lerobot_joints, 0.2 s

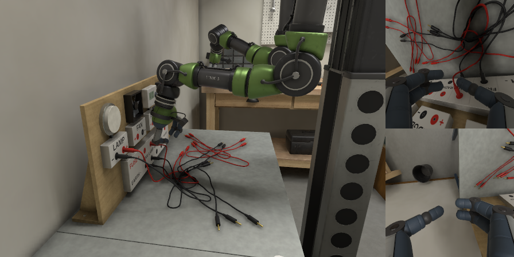R joints 33 -9 122 -27 -81 -122, 383 -460 1054, 20 0 -98, 0 100 0, 19, tips 0 -19 129, 12 18 131, -12 18 131. L joints -15 -4 98 -13 -79 -98, 456 80 931, -1 -46 -89, 47 78 -41, 21, tips 0 20 130, 12 -18 131, -12 -18 131. Torso joints 809. Base. Camera 225 874 1252, 18 -93 -33, -98 -18 -2
{"right_j1.pos": 33.2, "right_j2.pos": -9.3, "right_j3.pos": 122.3, "right_j4.pos": -27.4, "right_j5.pos": -81.4, "right_j6.pos": -122.4, "right_grip.pos": 15, "right_thumb_x.pos": 0.0, "right_thumb_y.pos": -18.6, "right_thumb_z.pos": 129.2, "right_index_x.pos": 11.5, "right_index_y.pos": 17.7, "right_index_z.pos": 130.8, "right_middle_x.pos": -11.5, "right_middle_y.pos": 17.7, "right_middle_z.pos": 130.8, "left_j1.pos": -15.1, "left_j2.pos": -3.9, "left_j3.pos": 97.7, "left_j4.pos": -13.1, "left_j5.pos": -79.5, "left_j6.pos": -97.6, "left_grip.pos": 17, "left_thumb_x.pos": 0.0, "left_thumb_y.pos": 19.8, "left_thumb_z.pos": 129.9, "left_index_x.pos": 11.5, "left_index_y.pos": -18.5, "left_index_z.pos": 130.7, "left_middle_x.pos": -11.5, "left_middle_y.pos": -17.8, "left_middle_z.pos": 130.7, "t1.pos": 809.0, "forward.pos": 0.0, "left.pos": 0.0, "turn_left.pos": 0.0}

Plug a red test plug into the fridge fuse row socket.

{"right_j1.pos": 33.2, "right_j2.pos": -9.4, "right_j3.pos": 122.3, "right_j4.pos": -27.4, "right_j5.pos": -81.4, "right_j6.pos": -122.4, "right_grip.pos": 16, "right_thumb_x.pos": 0.0, "right_thumb_y.pos": -18.8, "right_thumb_z.pos": 129.3, "right_index_x.pos": 11.5, "right_index_y.pos": 18.0, "right_index_z.pos": 131.0, "right_middle_x.pos": -11.5, "right_middle_y.pos": 18.0, "right_middle_z.pos": 131.0, "left_j1.pos": -29.3, "left_j2.pos": -5.2, "left_j3.pos": 98.3, "left_j4.pos": -19.9, "left_j5.pos": -78.6, "left_j6.pos": -103.0, "left_grip.pos": 16, "left_thumb_x.pos": 0.0, "left_thumb_y.pos": 18.8, "left_thumb_z.pos": 129.6, "left_index_x.pos": 11.5, "left_index_y.pos": -19.3, "left_index_z.pos": 131.0, "left_middle_x.pos": -11.5, "left_middle_y.pos": -18.4, "left_middle_z.pos": 131.0, "t1.pos": 809.0, "forward.pos": 0.0, "left.pos": 0.0, "turn_left.pos": 0.0}
